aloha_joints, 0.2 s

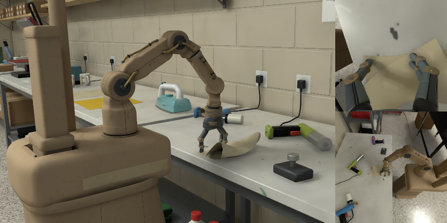R joints 7 51 94 9 39 -31, 415 2 17, 7 17 -98, 100 -3 6, 75, tips 0 -45 122, 10 43 124, -10 44 123. Torso joints 535. Camera -465 -1129 445, 51 83 -20, 85 -53 -4
[0.114, 0.893, 1.636, 0.155, 0.684, -0.538, 0.71, 0.000, -0.045, 0.122, 0.010, 0.043, 0.124, -0.010, 0.044, 0.123, 0.535]

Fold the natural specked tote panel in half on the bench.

[0.112, 0.907, 1.620, 0.160, 0.678, -0.538, 0.81, 0.000, -0.054, 0.122, 0.010, 0.050, 0.124, -0.010, 0.050, 0.123, 0.534]
